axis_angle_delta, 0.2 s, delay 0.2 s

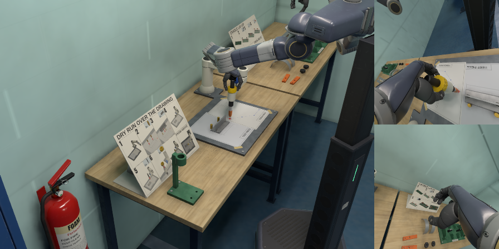R 557 -359 504, 34 0 -94, 94 0 34, 41, tips 15 19 124, 23 74 125, 6 75 125, -10 40 66, -22 39 59. L 501 150 202, 0 0 -100, 49 87 0, 40, tips 14 -20 124, 23 -76 125, 6 -74 125, -10 -41 57, -22 -41 52. Base. Camera -778 1389 1161, 67 -49 -56, -60 -80 0

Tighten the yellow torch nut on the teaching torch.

right position: 0.0 0.0 0.0; gripper: 4.1; thumb: 0.0 -0.1 0.0; index: 0.0 0.0 0.0; middle: 0.0 0.1 0.0; ring: 0.0 0.0 0.0; little: 0.1 0.0 0.0
left position: 0.0 -0.2 0.0; rotation: 0.00 0.00 -1.00 37.0; gripper: 2.5; thumb: 0.1 -1.7 -0.4; index: -0.1 1.0 -0.2; middle: 0.1 0.8 -0.2; ring: 0.0 -0.1 -0.2; little: 0.0 -0.1 -0.2
base: 0.0 0.0 0.0
